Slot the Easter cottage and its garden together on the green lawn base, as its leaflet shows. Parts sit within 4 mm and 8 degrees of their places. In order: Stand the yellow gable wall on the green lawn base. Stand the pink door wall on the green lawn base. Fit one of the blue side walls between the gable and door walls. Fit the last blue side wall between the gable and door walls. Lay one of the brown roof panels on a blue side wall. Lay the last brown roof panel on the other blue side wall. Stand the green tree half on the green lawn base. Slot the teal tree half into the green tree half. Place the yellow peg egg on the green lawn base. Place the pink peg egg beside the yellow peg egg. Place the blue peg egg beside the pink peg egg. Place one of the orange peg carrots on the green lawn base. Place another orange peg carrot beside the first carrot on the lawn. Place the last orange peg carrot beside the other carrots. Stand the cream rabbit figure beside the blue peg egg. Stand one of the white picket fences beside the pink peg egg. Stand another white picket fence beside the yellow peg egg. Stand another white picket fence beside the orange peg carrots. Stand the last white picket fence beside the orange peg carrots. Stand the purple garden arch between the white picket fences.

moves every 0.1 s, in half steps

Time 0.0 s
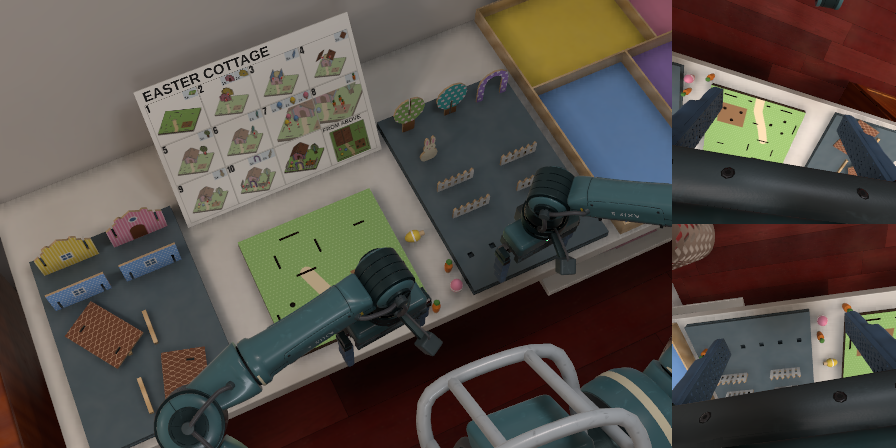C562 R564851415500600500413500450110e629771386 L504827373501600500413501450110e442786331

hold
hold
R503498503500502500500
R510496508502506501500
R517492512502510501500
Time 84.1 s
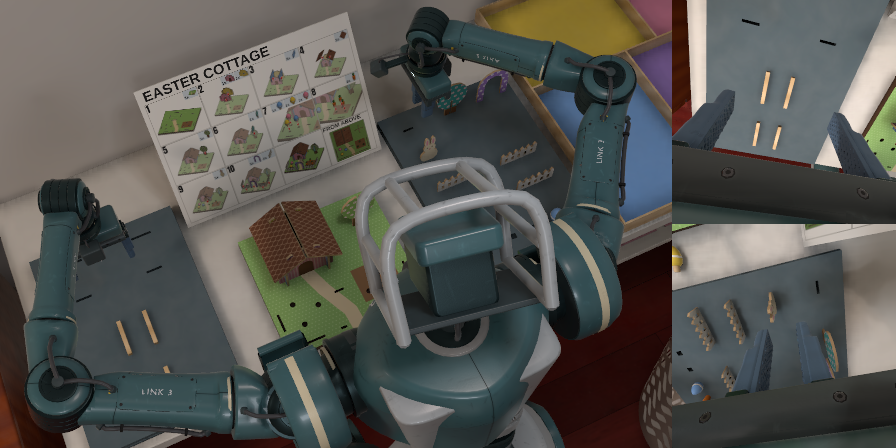C562 R526863504500600500458500591024e593807470 L385854419499600500591501542090e395799344

R565508578
R567510577
R562518572
R549528560
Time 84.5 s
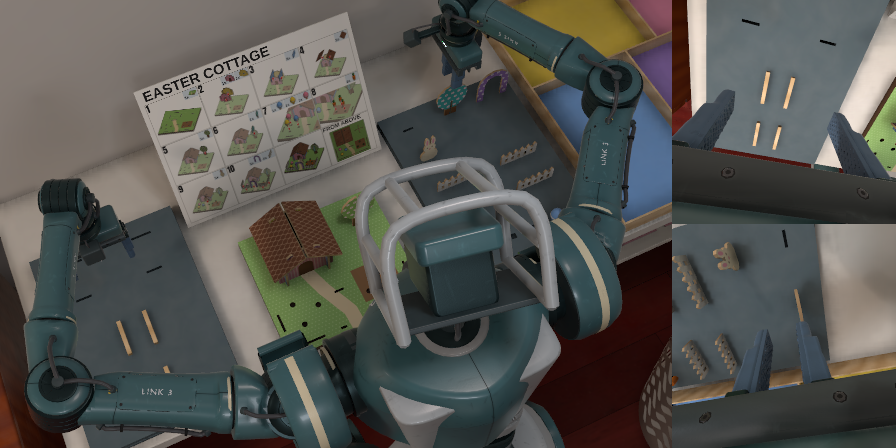C562 R540866521500600500458500591024e595809469 L385854419499600500591501542090e395799344

R529536540
R513540524
R504532509
R501514502
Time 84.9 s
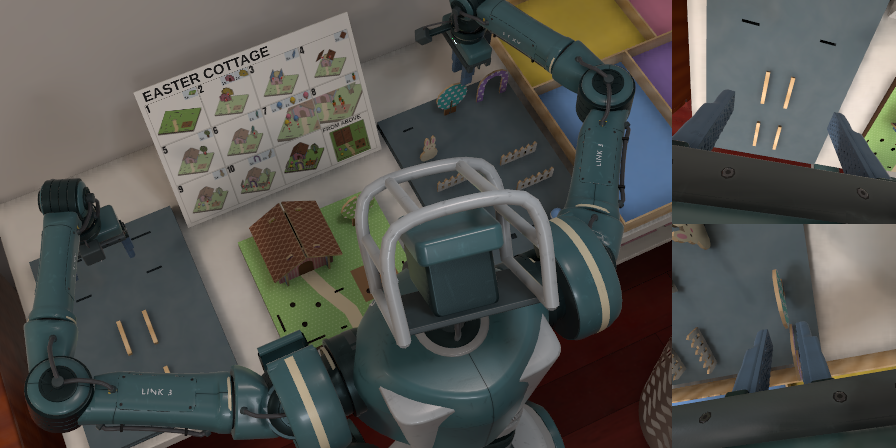C562 R544873527500600500458500591024e594813470 L385854419499600500591501542090e395799344

hold
R500500500
hold
R500510500500502500500
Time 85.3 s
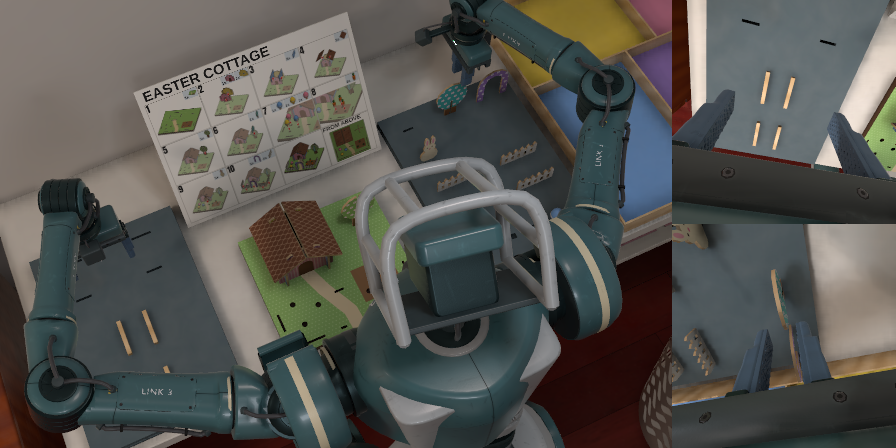C562 R544874527500600500458500591024e594813470 L385854419499600500591501542090e395799344

R498526500
R499538498
R499546496
R501544496
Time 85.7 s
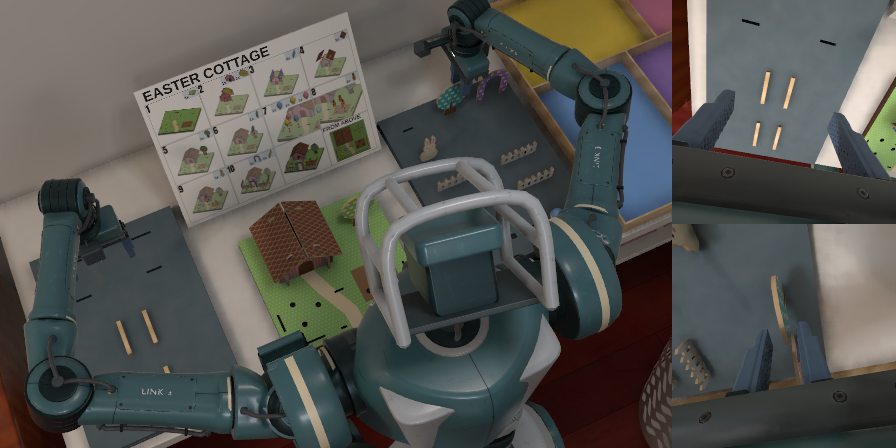C562 R544881526500600500459500591024e594817470 L385854419499600500591501542090e395799344

R498536500
R498524501
R498510500
hold
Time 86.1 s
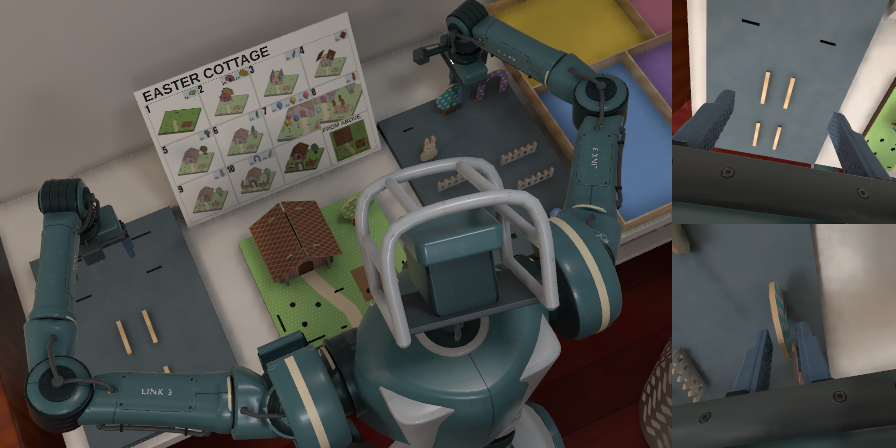C562 R544887526500600500459500591024e593819470 L385854419499600500591501542090e395799344

R500500500
R500500500500500500476
R500500500
hold
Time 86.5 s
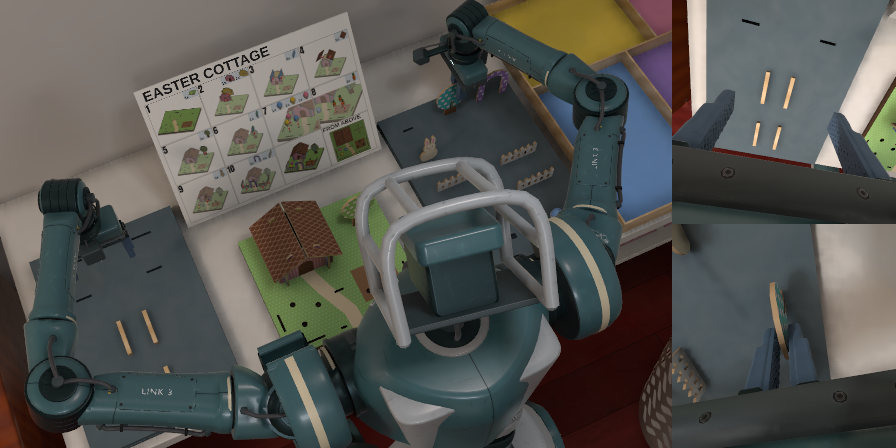C562 R544887526500600500459500591005e593819470 L385854419499600500591501542090e395799344

hold
hold
hold
R500492500
R502480500
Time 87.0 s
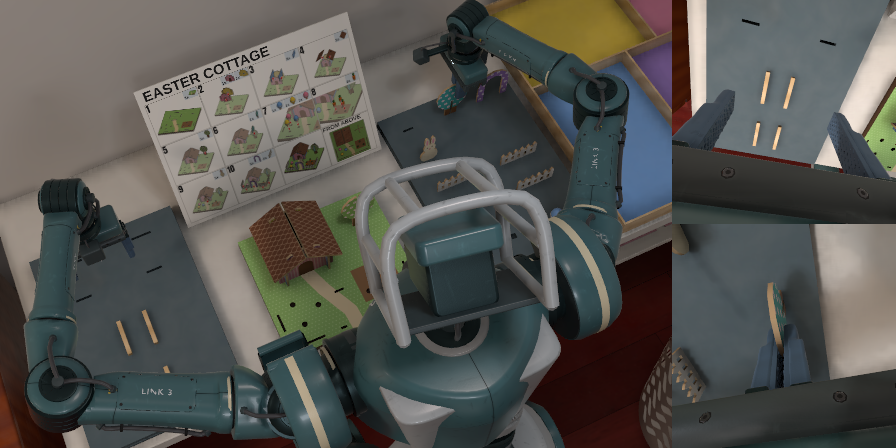C562 R544887526500600501459499591003e593819470 L385854419499600500591501542090e395799344

R499464498e502478500
R496450493500502500500e504470499
R486444482500512500500
R474448464499524498500
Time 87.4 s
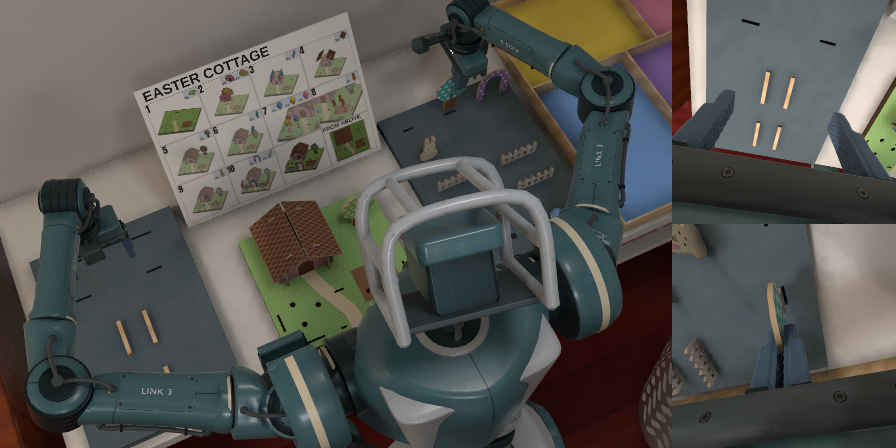C562 R543878525500600501461499592003e595813470 L385854419499600500591501542090e395799344

R462454453498530500500
R458460448500534500500
R462466447500536500500
R465474450500536500500
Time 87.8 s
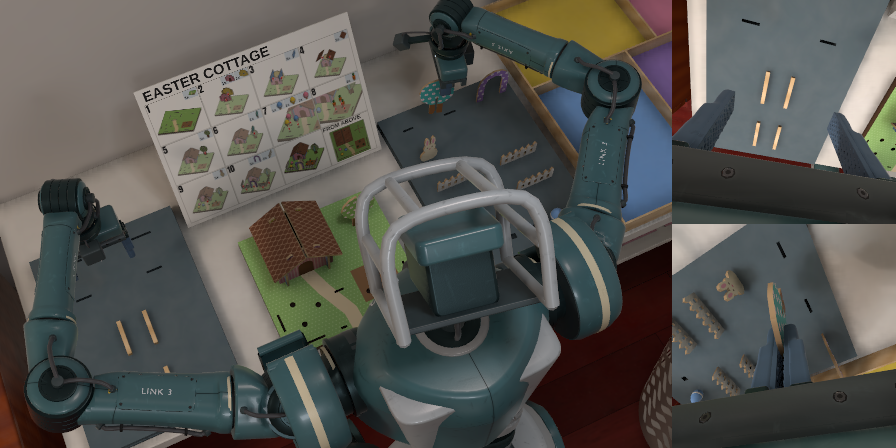C562 R535868515501600501484500599003e595809469 L385854419499600500591501542090e395799344

R467478452498536501500
R465476450498536501500
R465474450500536500500
R467474450500536500500
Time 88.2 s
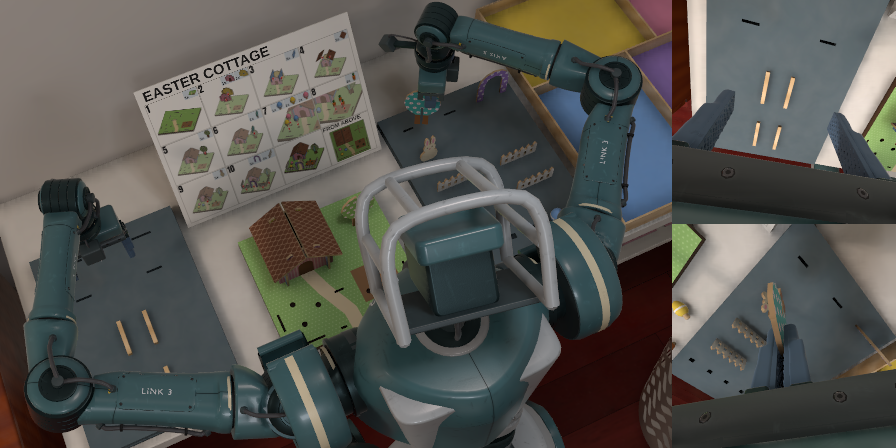C562 R527862503500600500515500599003e594806469 L385854419499600500591501542090e395799344

R467476450500536500500
R467480450500536500500
R465482452498534500500e479480501
R464482456498536500500
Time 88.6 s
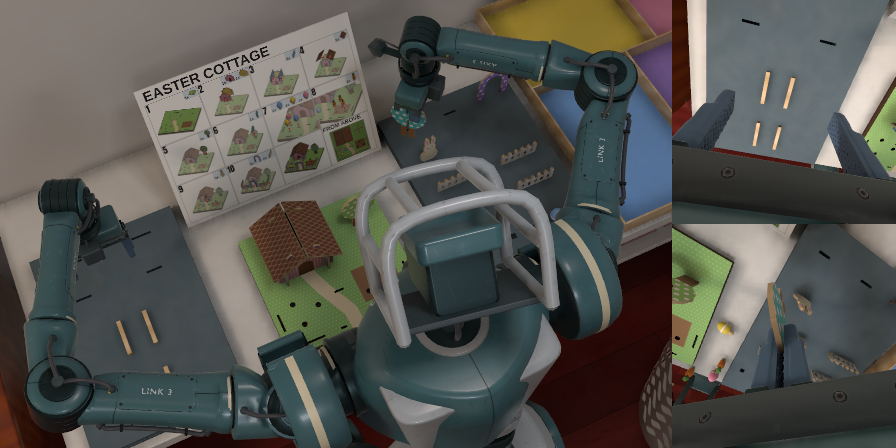C562 R519857492500600500540500591003e591803469 L385854419499600500591501542090e395799344

R464484456500536500500
R464486456500536500500
R462488453500536500500
R459486450500536502500
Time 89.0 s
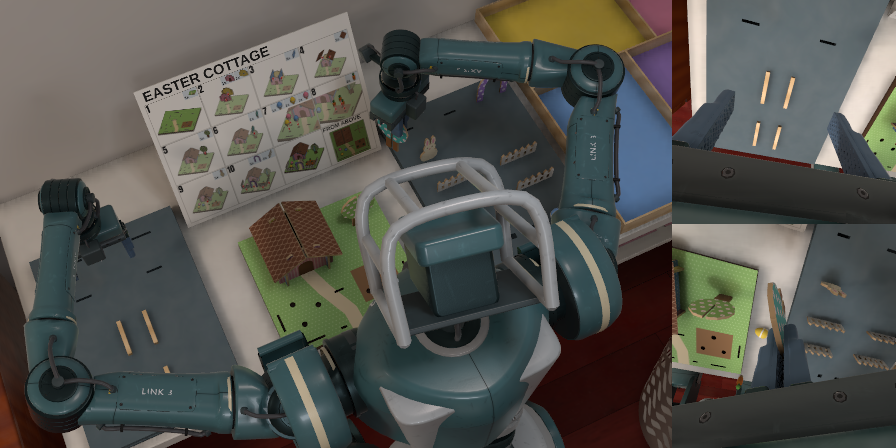C562 R511854482501600500564500577003e585799470 L385854419499600500591501542090e395799344

R458486446500536502500
R461486443500536500500
R459490440500534500500
R457494442498534500500
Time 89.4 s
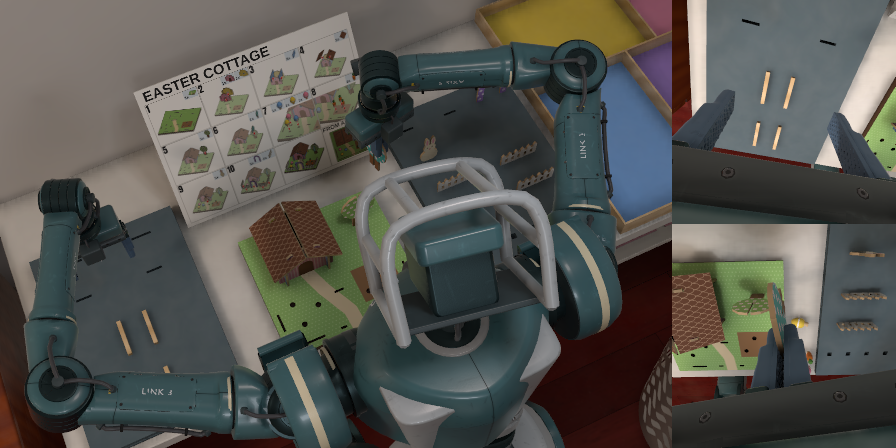C562 R502851469500600500582500557003e577796470 L385854419499600500591501542090e395799344

R460500446498530500500
R467510452500524500500
R478522465500514500500e474496497
R490530481
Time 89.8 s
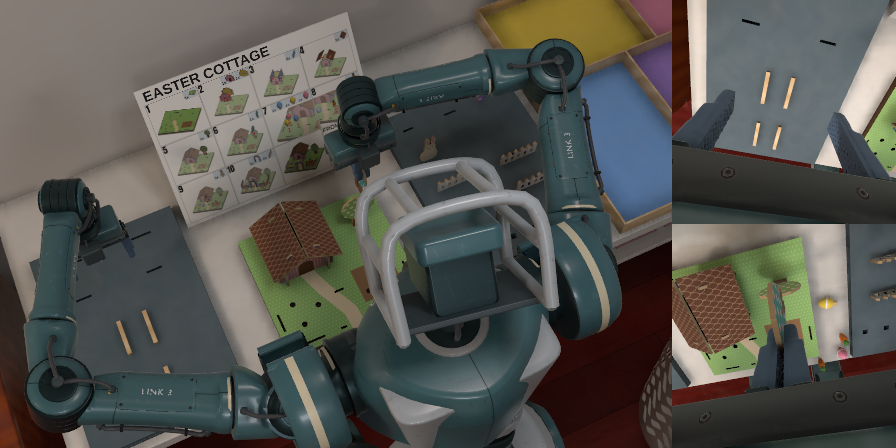C562 R495853460500600500591500542003e569794469 L385854419499600500591501542090e395799344

R498526493
R500514500500500502500
hold
hold
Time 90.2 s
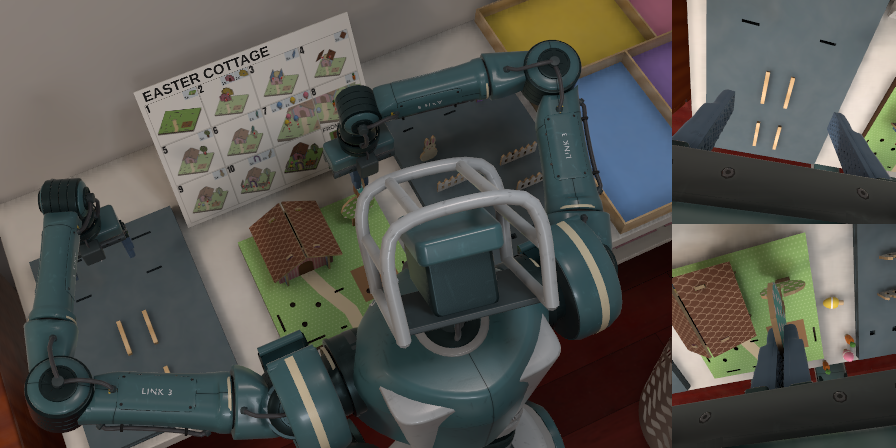C562 R495857458500600499591501541003e569796469 L385854419499600500591501542090e395799344

R498502500
R496506501
R498510501
R500510500
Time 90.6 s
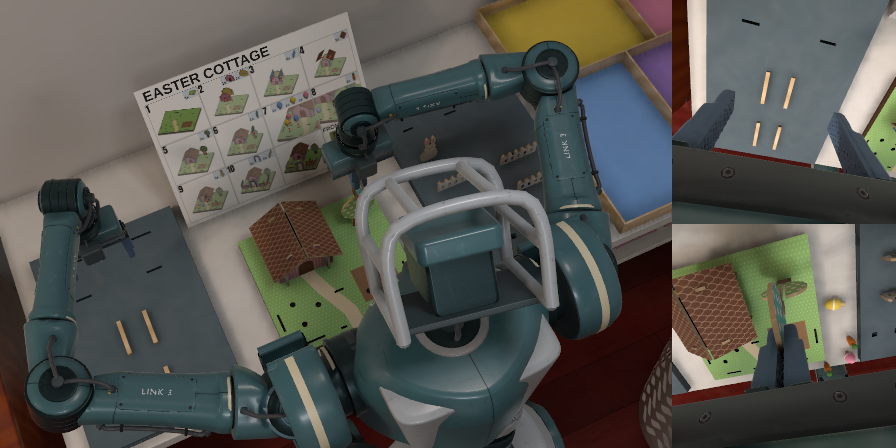C562 R494858458500600499591501541003e568796469 L385854419499600500591501542090e395799344

hold
hold
hold
R498514501
R498528501
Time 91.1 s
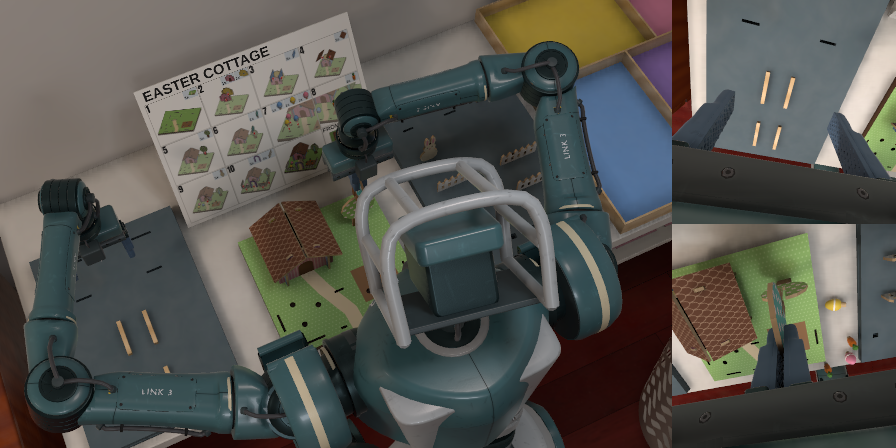C562 R494860458500600499591501541003e568797470 L385854419499600500591501542090e395799344

R500538500
R502538500
R502536500
R501530502
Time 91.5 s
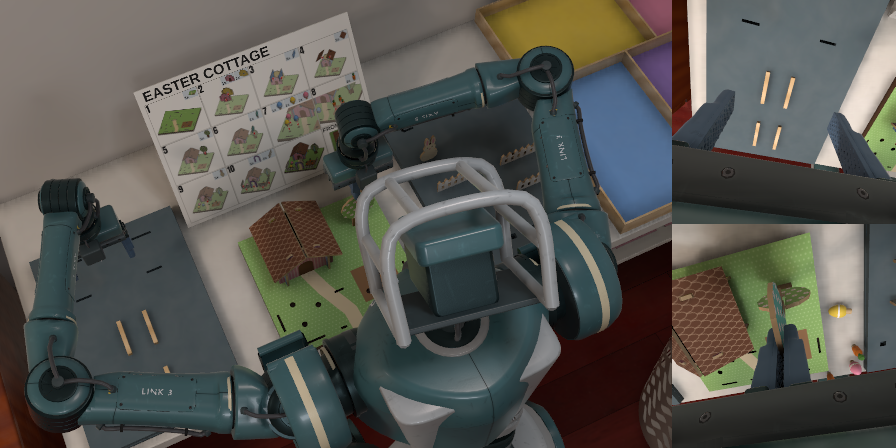C562 R494868459500600499591501541003e568801470 L385854419499600500591501542090e395799344

R504520501
R504508501
R502502500
R502504500
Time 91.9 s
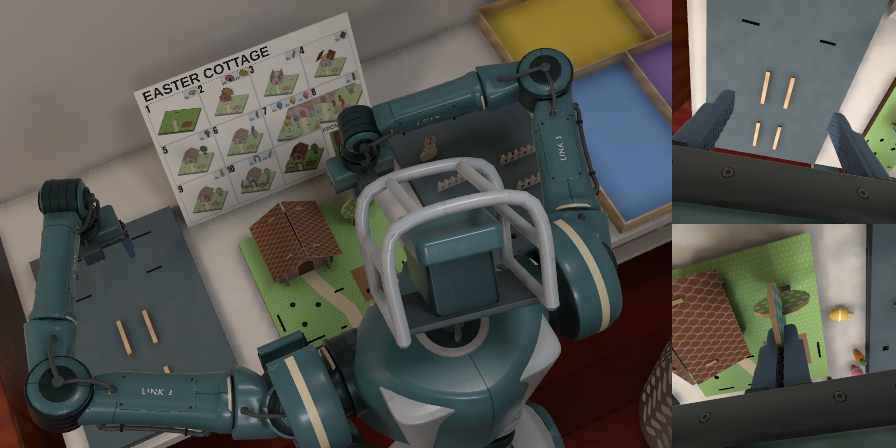C562 R495871459500600499591501541003e568803471 L385854419499600500591501542090e395799344

R500506500
R500506500
hold
hold
R500498500
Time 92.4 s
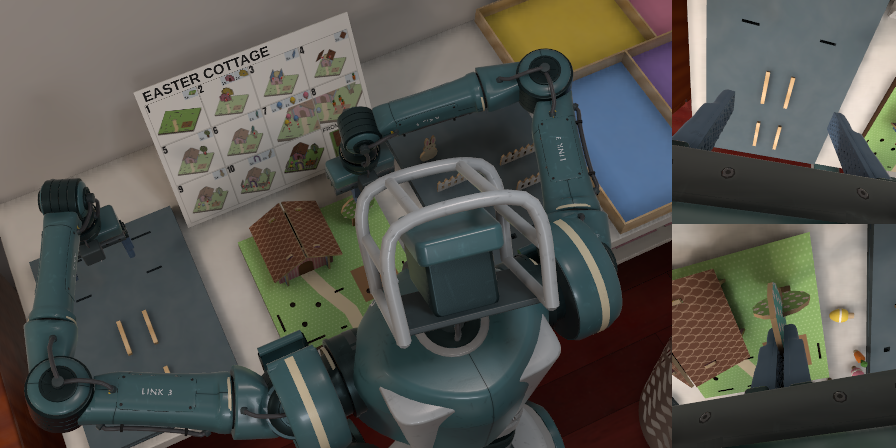C562 R495872459500600499591501541003e568803471 L385854419499600500591501542090e395799344

R500496500
R498494500
R499494498
R499498498
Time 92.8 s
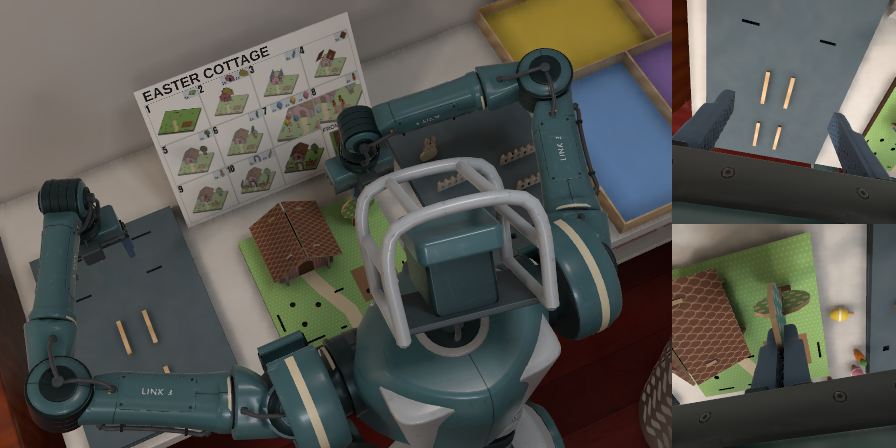C562 R495871459500600499591501541003e568803471 L385854419499600500591501542090e395799344

R498504500
R498508500
R500506500
R500504500
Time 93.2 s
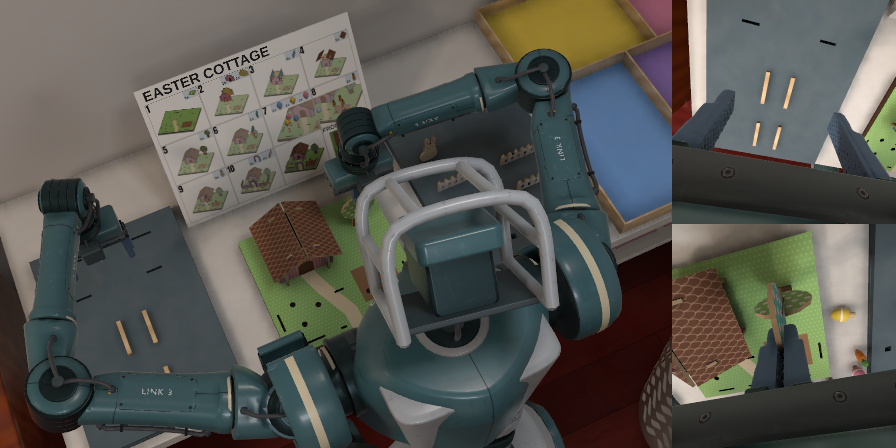C562 R494872458500600499591501541003e568803471 L385854419499600500591501542090e395799344

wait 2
R502498500
R502496500
R502494500
R502494500
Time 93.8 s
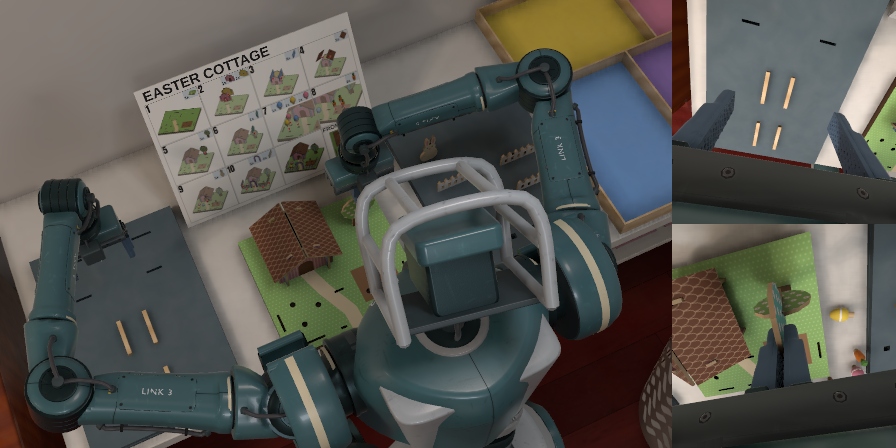C562 R495871459500600499591501541003e568803471 L385854419499600500591501542090e395799344

R502498500
R501504502
R500508500
R498508500
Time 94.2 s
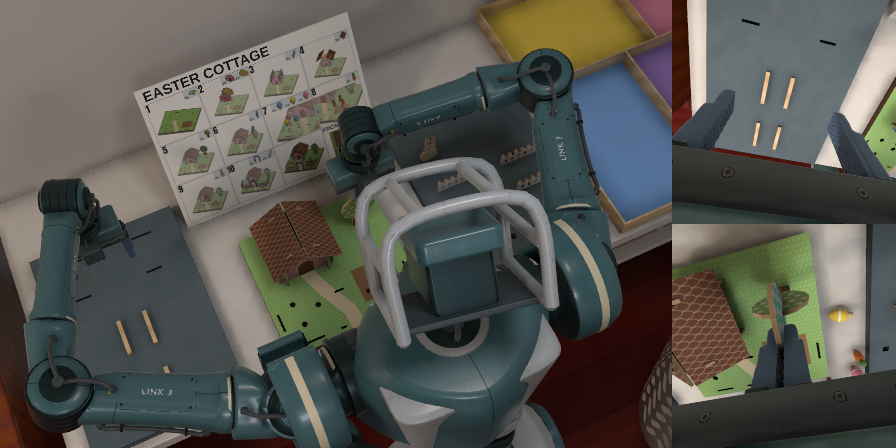C562 R495872459500600499591501541003e568803471 L385854419499600500591501542090e395799344

hold
hold
hold
R502496500
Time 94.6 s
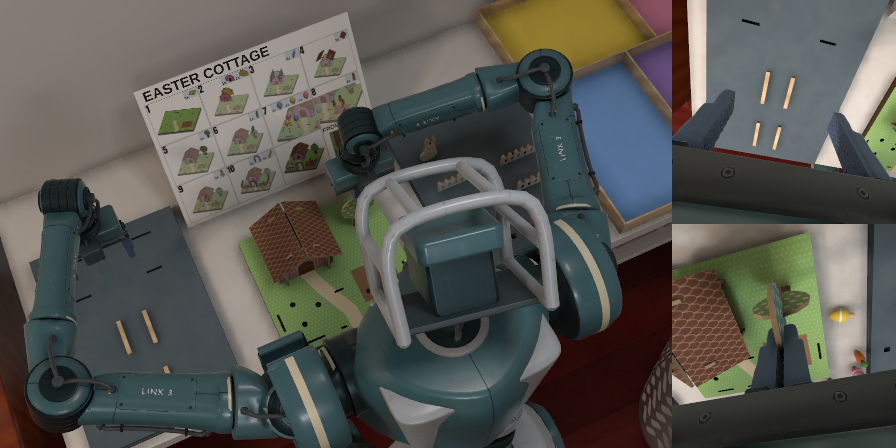C562 R495872459500600499591501541003e568803471 L385854419499600500591501542090e395799344

R502492500
R500496500
R500502498
R500506498
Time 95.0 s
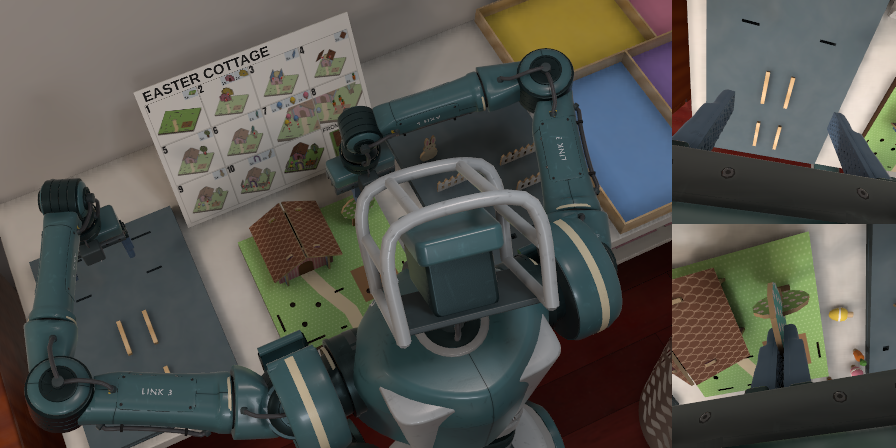C562 R495871459500600499591501541003e568803471 L385854419499600500591501542090e395799344

R500506500
R500506500
hold
hold
R500498500
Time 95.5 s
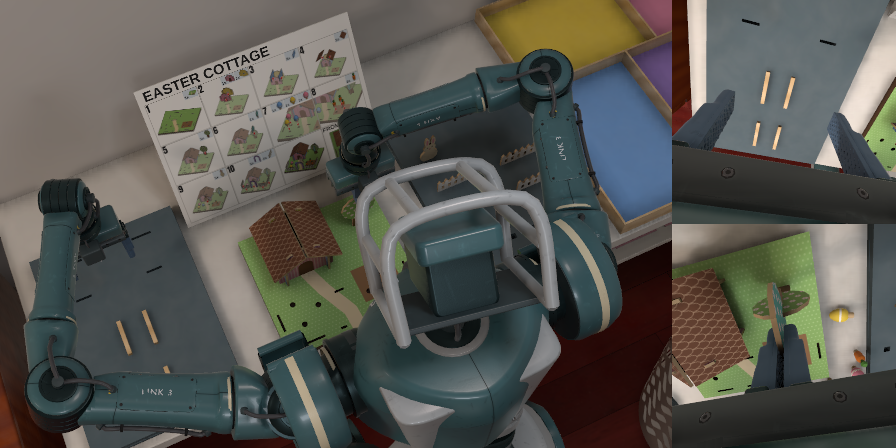C562 R495872459500600499591501541003e568803471 L385854419499600500591501542090e395799344

R500496500
R498494500
R498494500
R498498500
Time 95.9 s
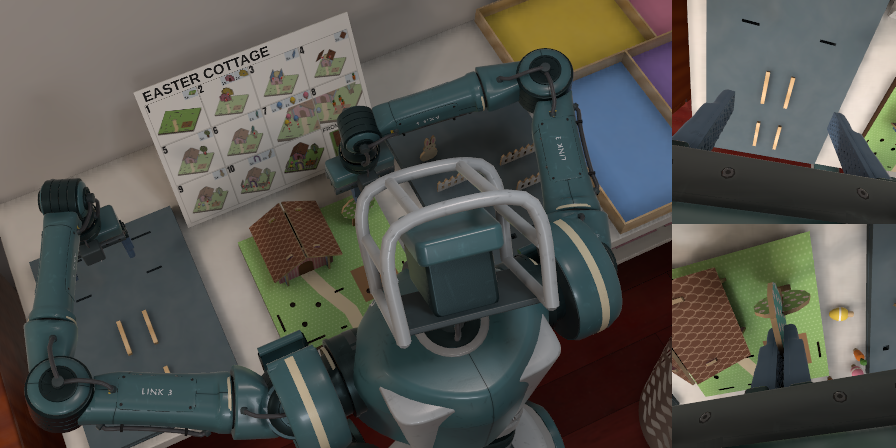C562 R495871458500600499591501541003e568803471 L385854419499600500591501542090e395799344

R498502501
R500506500
R500508498
hold
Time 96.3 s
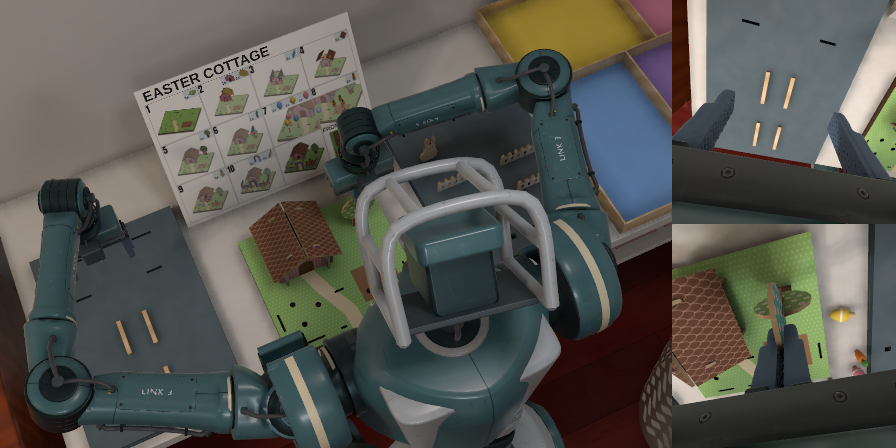C562 R495872458500600499591501541003e568803471 L385854419499600500591501542090e395799344

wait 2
R500498500
R500494502
R501494502
hold
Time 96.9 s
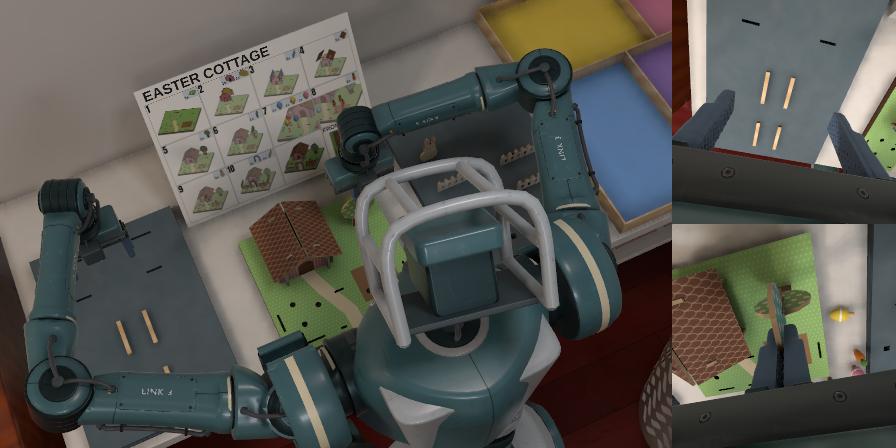C562 R495871459500600499591501541003e568803471 L385854419499600500591501542090e395799344

R502500500
R500504502
R500506502
R500508500
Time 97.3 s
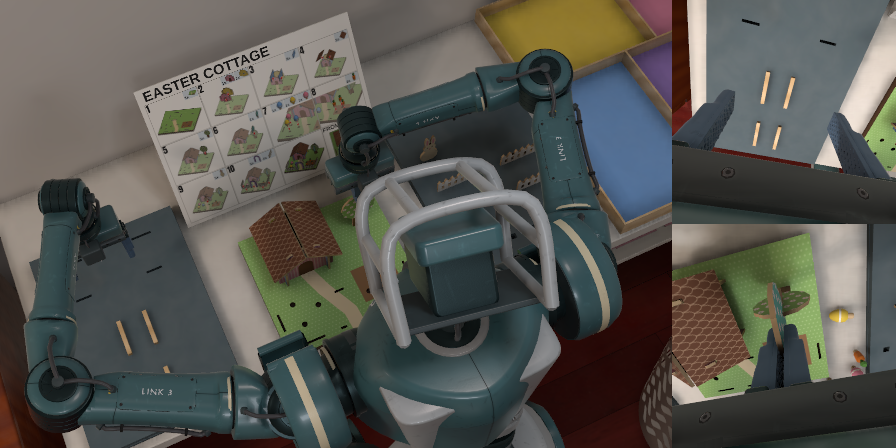C562 R495872459500600499591501541003e568803471 L385854419499600500591501542090e395799344

hold
hold
hold
R498512500
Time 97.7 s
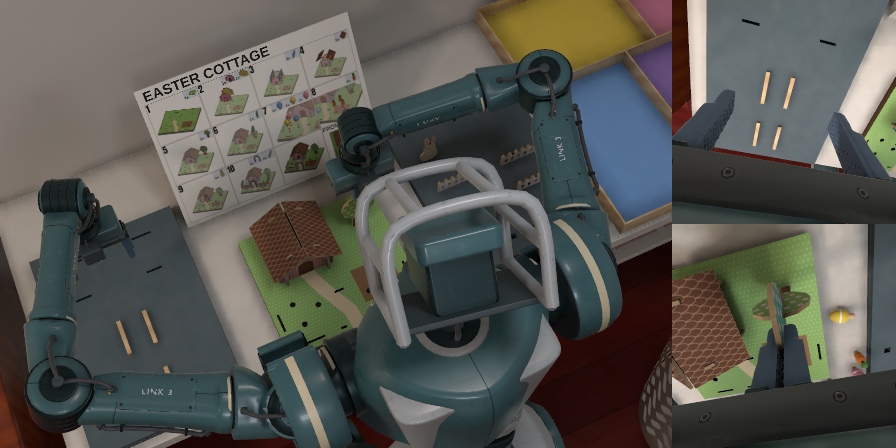C562 R495872459500600499591501541003e568804471 L385854419499600500591501542090e395799344

R498526500
R502534500
R504536501
R502532500
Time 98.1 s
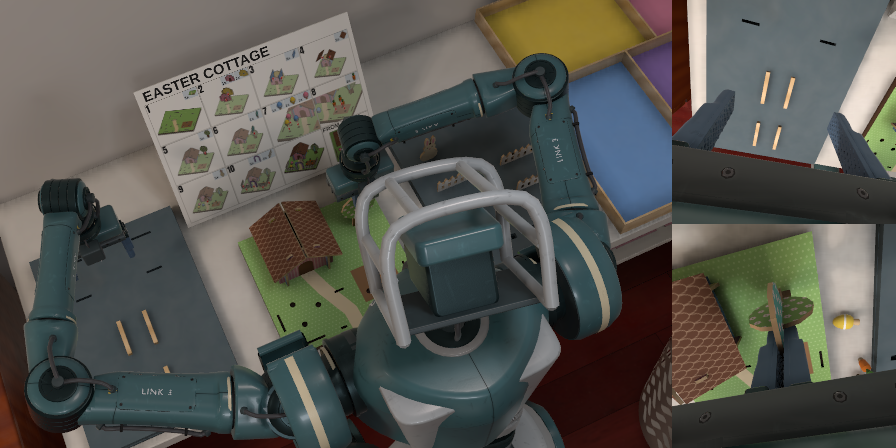C562 R495879459500600499591501541003e567807471 L385854419499600500591501542090e395799344

R502526499
R502520499e498500500
R502516499e496498499
R500508498e498500500
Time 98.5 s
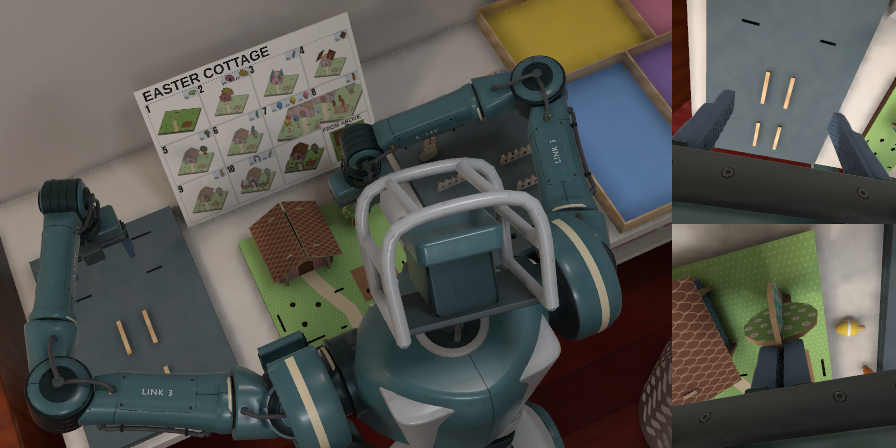C562 R495884459500600500591501541003e567808471 L385854419499600500591501542090e395799344

Re498502500
hold
hold
R500500498500500498515
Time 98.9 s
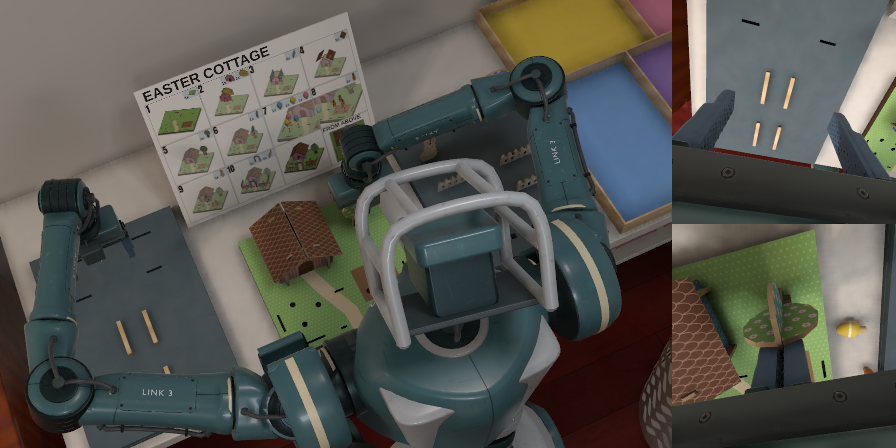C562 R495884459500600500591501541003e567808471 L385854419499600500591501542090e395799344

hold
R500500500498500500500
hold
R500496500
